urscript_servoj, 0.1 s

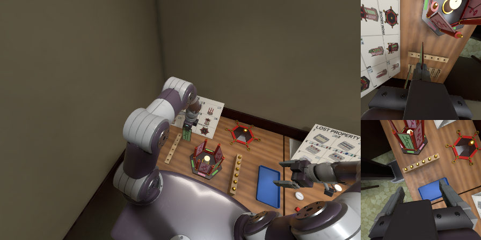R joints 39 9 61 79 30 46 -141, 359 -322 1132, 9 40 -91, 98 -21 0, 92. L joints -5 35 47 70 -11 29 -75, 473 176 1044, 0 10 -100, -100 0 0, 3. Torso joints 947. Base. Camera 10 28 1813, 53 23 -81, 39 -92 0
servoj([0.6736, 0.1518, 1.0600, 1.3862, 0.5298, 0.8109, -2.4571]) # right
rq_move(5) # right
servoj([-0.0840, 0.6147, 0.8120, 1.2195, -0.2000, 0.5137, -1.3074]) # left
rq_move(247) # left
set_torso([0.947])
set_base([0.000, 0.000, 0.0000])

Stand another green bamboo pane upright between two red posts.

servoj([0.6745, 0.1517, 1.0602, 1.3863, 0.5304, 0.8120, -2.4586]) # right
servoj([-0.2042, 0.7044, 0.7479, 1.1263, -0.1614, 0.5867, -1.2193]) # left
rq_move(254) # left
set_base([0.000, 0.000, -0.0001])
